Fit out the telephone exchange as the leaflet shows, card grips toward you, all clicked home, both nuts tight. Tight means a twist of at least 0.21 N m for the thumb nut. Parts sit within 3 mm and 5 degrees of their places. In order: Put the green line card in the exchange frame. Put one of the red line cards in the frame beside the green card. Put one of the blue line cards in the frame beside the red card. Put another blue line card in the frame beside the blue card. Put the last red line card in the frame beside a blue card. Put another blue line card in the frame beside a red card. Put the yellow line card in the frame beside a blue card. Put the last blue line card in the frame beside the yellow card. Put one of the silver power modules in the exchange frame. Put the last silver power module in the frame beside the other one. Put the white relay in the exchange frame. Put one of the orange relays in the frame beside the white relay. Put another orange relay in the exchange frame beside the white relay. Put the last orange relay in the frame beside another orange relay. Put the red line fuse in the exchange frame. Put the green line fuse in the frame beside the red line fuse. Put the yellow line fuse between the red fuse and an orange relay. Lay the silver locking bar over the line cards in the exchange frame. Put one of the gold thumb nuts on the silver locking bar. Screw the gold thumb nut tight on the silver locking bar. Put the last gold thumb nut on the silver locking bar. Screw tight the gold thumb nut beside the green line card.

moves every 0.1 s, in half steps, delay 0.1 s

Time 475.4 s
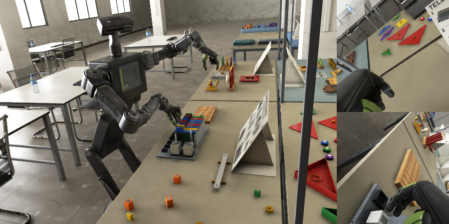C521 R493666641537593490532497595035t514522624i524571625m506571625r490541561l478540555e441622552 L555602693500600498403500522035t515488624i515419626m506457574r490459566l478461559e493581760

R471480414500516500500t501501500r500500504l500500502
R466496401500518500500r500500502
R465498398499518502500r500500502
R465498398499518502500r500500502l501500502
R466498401500518500500
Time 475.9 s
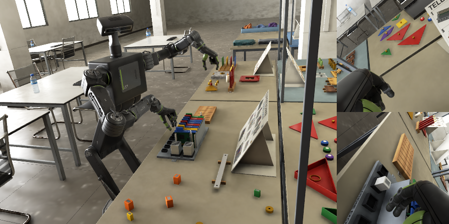C521 R485663615534593484547498588034t515522624i524571626m506571625r490540565l478540557e421616535 L555602693500600498403500522035t515488624i515419626m506457574r490459566l478461559e493581760

R466498401500518500500
R466498401500518500500m500501500l500500501
R466498401497518501500
R469498400497518501500l500499501
R472496397500518500500
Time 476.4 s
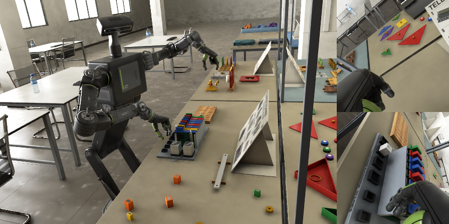C521 R476663587531593478562498579034t515522624i524571626m506572626r490540566l479539559e395607525 L555602693500600498403500522035t515488624i515419626m506457574r490459566l478461559e493581760

R475496396500518500500e422448489
R482498395500518500500
R488500395500518500500
R492500395499520502500
R497498394499520502500
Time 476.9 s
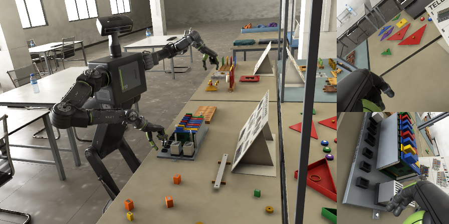C521 R472663558526593473574498567034t515522624i524571626m506572626r490540566l479539560e377596523 L555602693500600498403500522035t515488624i515419626m506457574r490459566l478461559e493581760

R501498394500518500500
R506498394498518499500
R510498394498518499500
R514498395500518500500
R516498396500518500500
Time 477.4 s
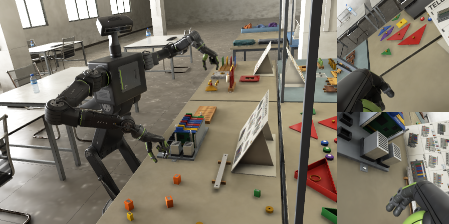C521 R474663529521593469585498553034t515522624i524571626m506572626r490540566l479539560e374592523 L555602693500600498403500522035t515488624i515419626m506457574r490459566l478461559e493581760

R516500396497518501500
R516498396497518501500
R515496398500518500500
R515496398500518500500e537502494
R515498398498518499500
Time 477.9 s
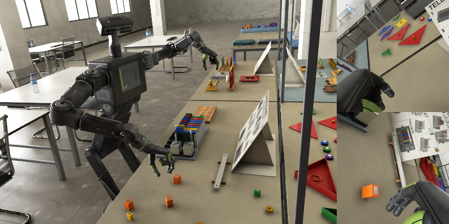C521 R479663497514593466593499536034t515522624i524571626m506572626r490540566l479539560e382593522 L555602693500600498403500522035t515488624i515419626m506457574r490459566l478461559e493580760

R517496399498518499500
R515498404498518499500
R513498423498514499500
R508498445497510501500
R503498473
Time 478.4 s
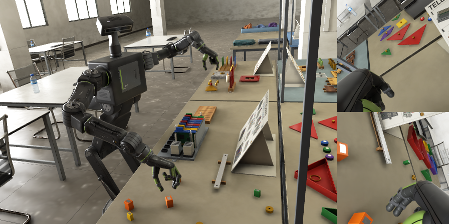C521 R483663477510593464597499524034t515522624i524571626m506572626r490540566l479539560e393597522 L555602693500600498403500522035t515488624i515419626m506457574r490459566l478461559e492580760

R499496493
R497498501500500500500
hold
hold
hold
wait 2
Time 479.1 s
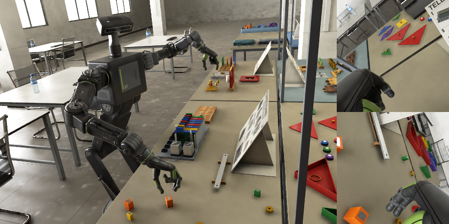C521 R483663476509593464597500524034t515522624i524571626m506572626r490540566l479539560e394597522 L555602693500600498403500522035t515488624i515419626m506457574r490459566l478461559e492580761

R499498502
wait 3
R495514513t500498500i500502500m500501500
R491534522500498500500
R491550522500496500500
R492556518
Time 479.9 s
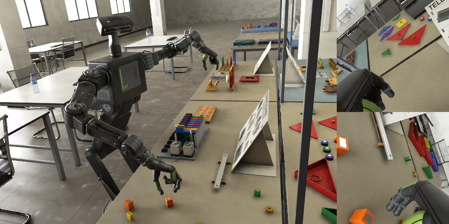C521 R482668479509593464597500525037t515521624i524573626m506573626r490540566l479539560e393599523 L555602693500600498403500522035t515488624i515419626m506457574r490459566l478461559e492580761

R495550511e507520505
R498538504e511516505
R499520502e507510503
hold
hold
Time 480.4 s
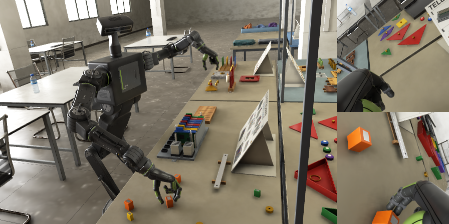C521 R482679481510593464597500526037t515521624i524573626m506573626r490540566l479539560e395603524 L555602693500600498403500522035t515488624i515419626m506457574r490459566l478461559e492581760

hold
Rt500505500i500494500m500494500
hold
Rt500505500i500494500m500494500
Rt500504500i500494500m500494500
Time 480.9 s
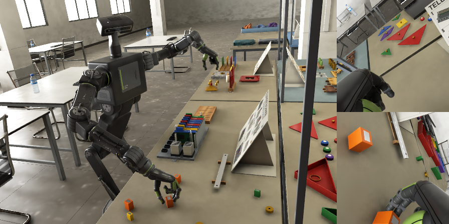C521 R482678481510593464597500526027t515525624i524567626m506567626r490540566l479539560e395603523 L555602693500600498403500522035t515488624i515419626m506457574r490459566l478461559e492581760

Rt500504500i500494500m500494500
Rt500504500i500494500m500494500
Rt500504499i499497499m500498499
Rt501514496i498494498m499494497r500500498l500501498
R499492502t502523492i498490496m499491495r500500497l501500497
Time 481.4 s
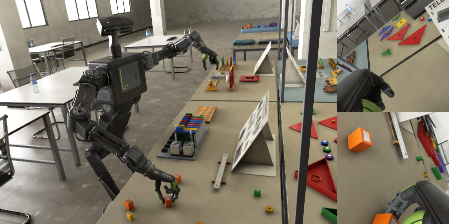C521 R482678481510593464597500526020t515527624i524563626m506562626r490540566l478539559e395603523 L555602693500600498403500522035t515488624i515419626m506457574r490459566l478461559e492581760

R498466510498498499500t502525492i498488496m499489495r500500497l501501497
R496440524499496497500i498487496m500488495r500500497l501501497
R494440556499490497500t502524492r500500497
R492452586499486497500r500500497l500500498
R493458599499484497500r500500497l500500498
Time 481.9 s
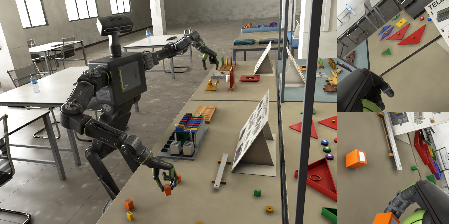C521 R481666495515592464594498534018t515529624i523562626m507562625r490540560l479540554e386596522 L555602693500600498403500522035t515488624i515419626m506457574r490459566l478461559e492581760

R493460604500484496500
R492460605500484496500r500501497l500501498e464476502
R492460605499484497500e473478502
R493462604501482498500
R491464603502482496500r499501499l500501499
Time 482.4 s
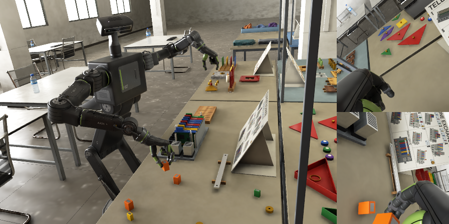C521 R479656521522591466588496547018t515529624i523562626m507562625r491541557l479541552e377590523 L555602693500600498403500522035t515488624i515419626m506457574r490459566l478461559e493581760

R492462601500484496500
R493462604500484496500
R493462604502484496500r500501499
R491464603501484498500
R495468604500482496500
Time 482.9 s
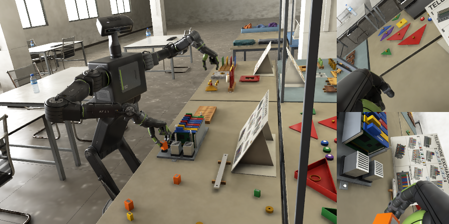C521 R478645552531590469579493561018t515529624i523562626m507562625r490543556l478542551e375590523 L555602693500600498403500522035t515488624i515419626m506457574r490459566l478461559e493581760

R499474606500482496500
R501482607502482496500
R502488607502482496500e557514494
R509496606502482496500
R514504606502482496500
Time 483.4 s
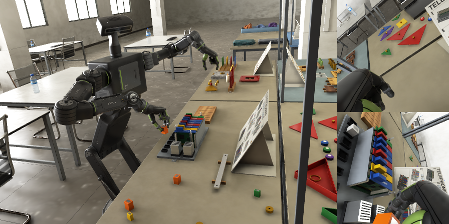C521 R480642581540589476567490573018t515529624i523562626m507562625r490543556l478542551e389594522 L555602693500600498403500522035t515488624i515419626m506457574r490459566l478461559e493581760

R514514606502482496500
R517520605500482496500
R520524602500484494500
R521528600502484494500
R520532597502482496500
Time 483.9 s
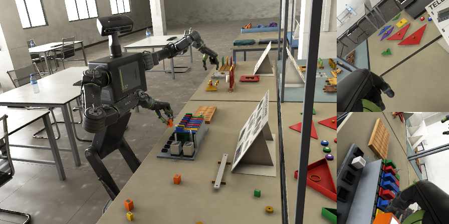C521 R485648607546587483556487582018t515528624i523562626m507562625r490543556l478542551e414610529 L555602693500600498403500522035t515488624i515419626m506457574r490459566l478461559e493581760

R520532595502482496500e578548552
R521532598502484494500e574544557
R521530598502484494500
R521530598502482496500
R521532598502482496500
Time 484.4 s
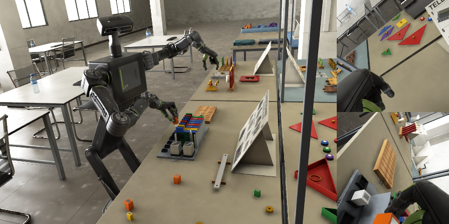C521 R493659638551586492540485591018t515528624i523562626m507562625r490543556l478542551e434622545 L555602693500600498403500522035t515488624i515419626m506457574r490459566l478461559e493581760

R520530595502484494500
R519530588502484494500
R512534564502488496500
R506534537501494498500
R500522515
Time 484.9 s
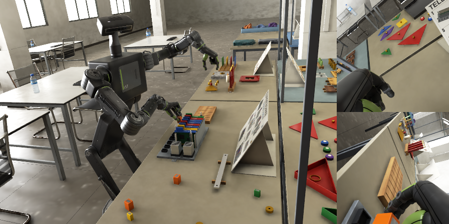C521 R497667655554584498530483594018t515528624i523562626m507562625r490543556l478542551e442630561 L555602694500600498403500522035t515488624i515419626m506457574r490459566l478461559e493581760

hold
hold
hold
hold
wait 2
R499498497
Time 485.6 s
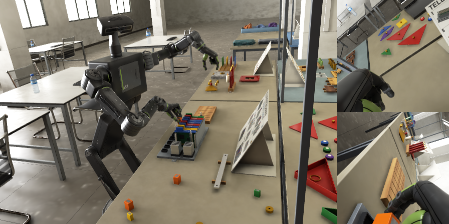C521 R497668656554584499530483594018t515528624i523562626m507562625r490543556l478542551e442630561 L555602693500600498403500522035t515488624i515419626m506457574r490459566l478461559e493581760

hold
hold
hold
R496506500502496501500
R494516500504494502500
R496518498
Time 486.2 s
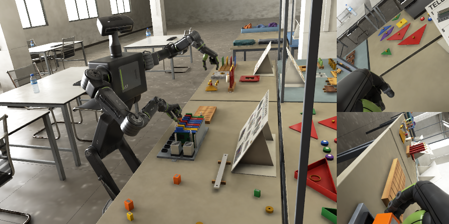C521 R497670656553585501528482594018t515528624i523562626m507562625r490543556l478542551e441630560 L555602693500600498403500522035t515488624i515419626m506457574r490459566l478461559e493581760

R494516500502498501500
R488508497
R487502495499500502500
R494498498493500510500
R504502502487500521500e552456516
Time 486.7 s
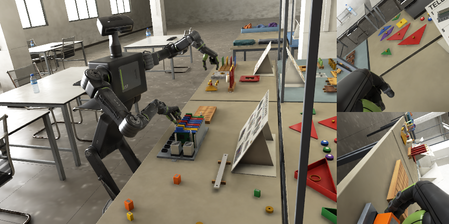C521 R496672655550586501528483595018t515529624i523563626m507562625r490543556l478542551e442630560 L555602694500600498403500522035t515488624i515419626m506457574r490459566l478461559e493581760

R509504504484500528500
R508504506484500528500
R505508504490500518500
R500514500
R499520497t504524492i499488496m498488495
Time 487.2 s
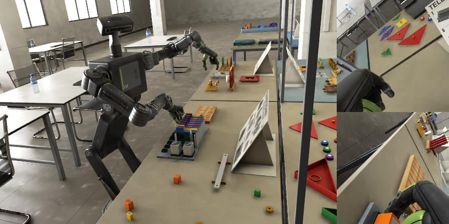C521 R498674657535593492529498596018t514529624i523562626m507562625r490543556l478542551e452621565 L555602693500600498403500522035t515488624i515419626m506457574r490459566l478461559e493580760

R499522497
R499518497
hold
hold
R497512497t502513497i499494498m501494498
R497508497t501500500i499500500m500500501
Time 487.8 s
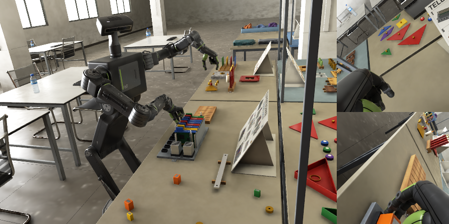C521 R498675657535593492529498596019t513528624i524561626m505562625r490543556l478542551e452622566 L555602693500600498403500522035t515488624i515419626m506457574r490459566l478461559e493580760

R499506497t500498500i500502500m500502500
R499500497t500496500i500504500m499504500
R497482497t501493500i500509500m500508500r500499502l500499501
R497464497m501508500r500497503l501498505
R494450489t502498500m501505500r500498506l500499503
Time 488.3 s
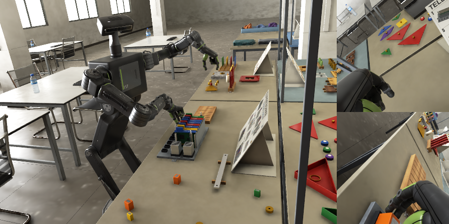C521 R498672656535593492529498596034t514521624i523570626m505570626r490541558l478541553e453620565 L555602693500600498403500522035t515488624i515419626m506457574r490459566l478461559e493580760

R489444474500502500500t501501500i500501500m501501500r500499504l501498503
R481460442500504500500l501498503
R470482411498506499500r500500502
R466494396498508499500r500500502l500500502
R466496395500508500500r500500502
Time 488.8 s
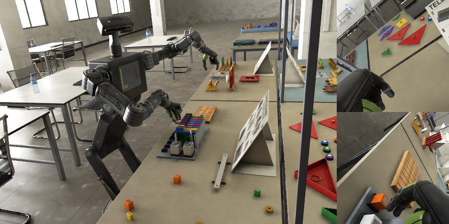C521 R492664638534593489533498594035t515522624i523572626m506571626r490540563l479538558e444614549 L555602693500600498403500522035t515488624i515419626m506457574r490459566l478461559e493580760

R467498397500508500500r500500502l500500501e428472424
R467498397500508500500r500500502l500500502e423466431
R467500399500508500500e418464437
R467500399498508499500e413464444
R467500397497508501500
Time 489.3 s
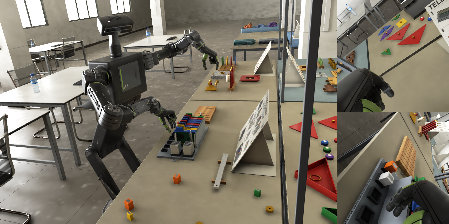C521 R484664610534593487540498591035t515522624i523572626m506571626r490540566l478539560e421606530 L555602693500600498403500522035t515488624i515419626m506457574r490459566l478461559e493581760

R467498397499508502500
R467496397500508500500
R468498395500508500500
R468498395500506500500
R468498395500506500500
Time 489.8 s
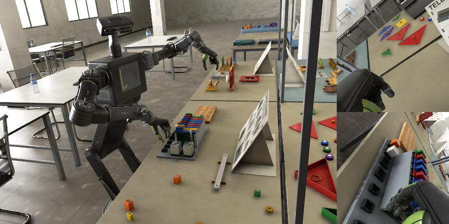C521 R475664581533593484547498588035t515522624i523572626m506571626r490540566l479539560e396593521 L555602693500600498403500522035t515488624i515419626m506457574r490459566l478461559e493581760

R468498395497508501500
R467498397497508501500
R467498397500508500500
R467498397500508500500
R466498396500508500500
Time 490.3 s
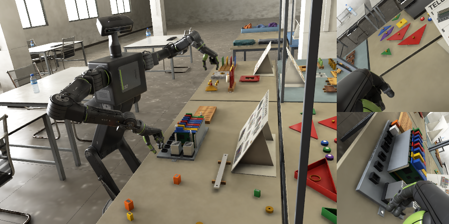C521 R467663553532593481554499584035t515522624i523572626m506571626r490540566l479539560e376586523 L555602693500600498403500522035t515488624i515419626m506457574r490459566l478461559e493581760

R466500396499506502500
R467498397497506501500
R467498397498508499500
R467498397500508500500
R469498398500508500500e493496501
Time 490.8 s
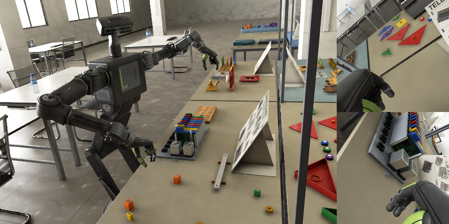C521 R457663521530593479560499580035t515522624i523572626m506571626r490540566l479539560e366587525 L555602693500600498403500522035t515488624i515419626m506457574r490459566l478461559e493581760

R469498398498508499500e500496500
R468498395497508501500e505500498
R466498396499508502500e510502498
R469496398498508499500e518504494
R470498401498506499500
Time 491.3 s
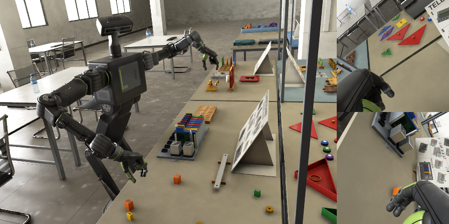C521 R450663495529593476565499576035t515522624i523572626m506571626r490540566l479539560e368587525 L555602693500600498403500522035t515488624i515419626m506457574r490459566l478461559e493581760

R470500407499506502500
R475498424499506502500
R483498447498506499500
R490498472
hold
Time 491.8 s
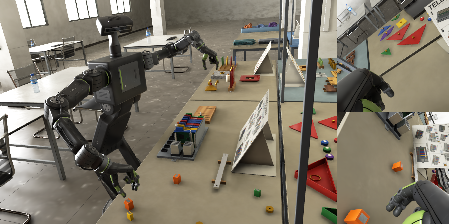C521 R445663477528593475569499573035t515522624i523572626m506571626r490540566l479539560e375590523 L555602693500600498403500522035t515488624i515419626m506457574r490459566l478461559e493581760

hold
R499498502499500502500
R499498502
hold
hold
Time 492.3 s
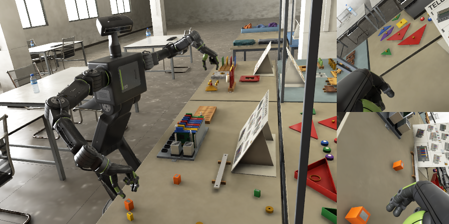C521 R445663477527593475569500573035t515522624i523572626m506571626r490540566l479539560e375589523 L555602693500600498403500522035t515488624i515419626m506457574r490459566l478461559e493581760

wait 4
R492514509t500499500i500501500m500502500
R484534517
R481548518
R486552513
R492548508e508532501
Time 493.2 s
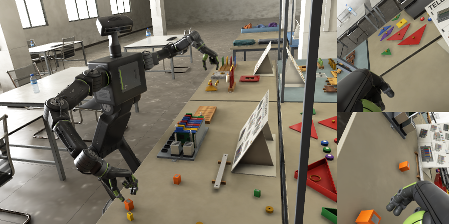C521 R442671480527593475569500573037t514521624i523572626m506573626r490540566l479539560e374593524 L555602693500600498403500522035t515488624i515419626m506457574r490459566l478461559e493581760

R498538504e507528505
R498522504e506518500
hold
hold
hold
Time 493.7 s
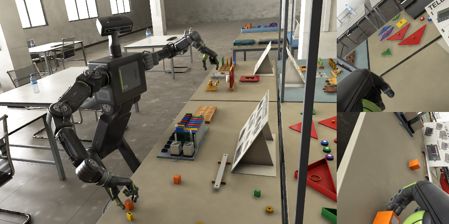C521 R441679480527593475569500573037t514521624i523572626m506573626r490540566l479539560e375597524 L555602693500600498403500522035t515488624i515419626m506457574r490459566l478461559e493581760

Rt501505500i500494500m500494500
hold
Rt500505500i500493500m500494500
Rt500504500i500493500m500494500
Rt500504500i500493499m500494499
Rt500501500i500493499m500494499
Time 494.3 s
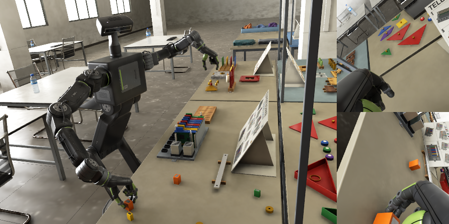C521 R441679480527593475569500573022t515527625i524563626m506564626r490540566l479539560e375597524 L555602693500600498403500522035t515488624i515419626m506457574r490459566l478461559e493581760

Rt500505499i500497499m500498499
Rt501515496i499494498m500495498r500501498l501501498
Rt503525492i498490496m499491496r500500497
Rt503525491i498488496m499489495r500500497l501500497
Rt503525492i498487496m499488495r500500497l500500497
